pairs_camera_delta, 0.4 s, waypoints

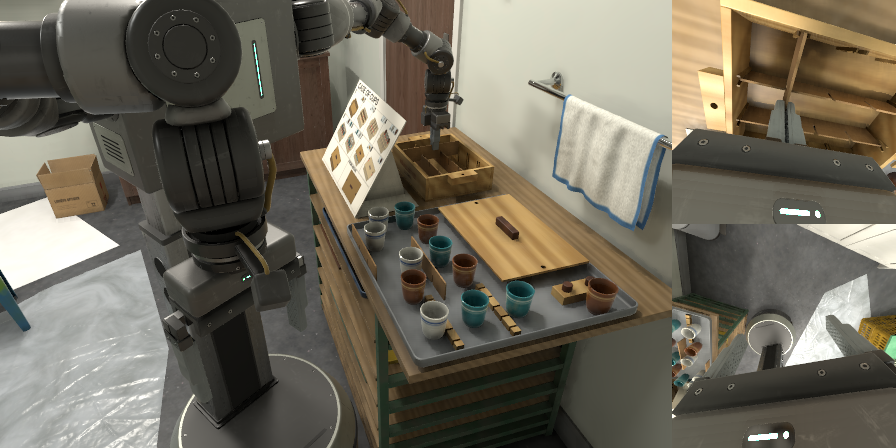R -84 126 488, 7 85 53, -70 42 -58, 110. L 318 -253 1572, 6 85 53, 25 50 -83, 2. Base. Camera 718, -7 -85 -53

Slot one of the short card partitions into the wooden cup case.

R: position x=+0 y=+0 z=+0 | L: position x=+1 y=+8 z=+5 grip=-2 | base forward=+0 left=+0 turn_left=+0.0
